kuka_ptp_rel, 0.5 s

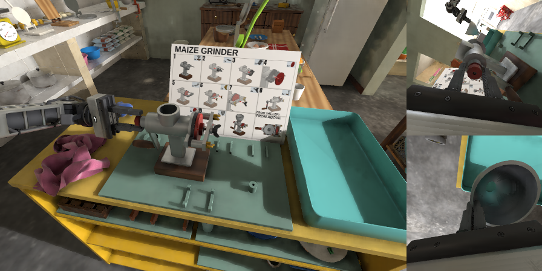R joints 134 78 -121 103 -79 96 -91, 393 -409 235, 6 2 -100, 90 43 6, 2. L joints 75 55 -105 59 8 88 -12, 484 256 162, -1 -100 0, -25 0 -97, 34. Torso joints 431. Base. Camera 123 15 470, 73 13 -67, 18 -98 0

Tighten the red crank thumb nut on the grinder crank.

R: PTP_REL {A1 -0.06, A2 -0.02, A3 -0.03, A4 -0.09, A5 0.00, A6 -0.06, A7 -0.08}
R: GRIP(0.4)
L: PTP_REL {A1 5.89, A2 -1.39, A3 -11.56, A4 0.07, A5 6.72, A6 0.61, A7 58.64}
